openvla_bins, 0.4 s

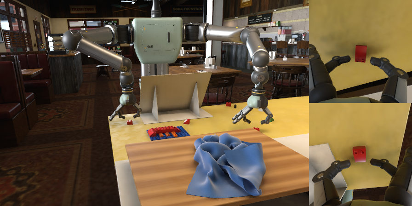R -144 88 1304, 3 97 26, -99 7 -14, 45, tips 0 -32 129, 23 102 129, 0 30 131, -23 101 131. L 501 102 1137, 3 96 26, 96 5 -28, 44, tips 0 31 129, 23 -103 129, 0 -30 131, -23 -100 131. Base. Camera 450, -3 -96 -26

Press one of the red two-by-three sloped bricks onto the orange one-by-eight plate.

128 141 131 128 128 128 90 128 128 128 128 128 128 128 128 128 128 128 128 128 128 128 128 128 128 90 128 128 128 128 128 128 128 128 128 128 128 128 128 128 128
